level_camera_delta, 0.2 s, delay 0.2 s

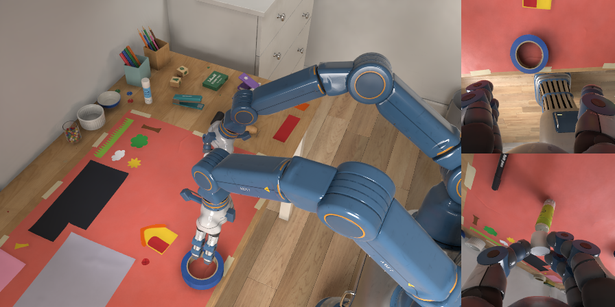R -53 937 868, -44 90 8, 30 23 -93, 18, tips 0 -21 115, 15 20 117, -16 20 117. L -27 892 582, 0 100 0, 43 0 90, 115, tips 0 72 116, 15 -71 117, -15 -71 117. Camera 1821, 1 73 68, 100 -1 0

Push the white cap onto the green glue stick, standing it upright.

R503512501498500500485t500507497i498493497m502493497 L500500500
